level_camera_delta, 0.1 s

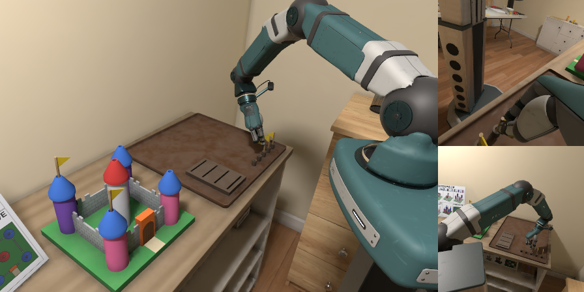R 193 495 887, 45 89 0, -17 9 -98, 0, tips 15 38 125, 17 51 125, 7 44 71. Base. Camera 557, 4 51 86, 100 -9 0

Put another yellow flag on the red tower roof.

R500487500t500505499i500499499m500500499 B500500500
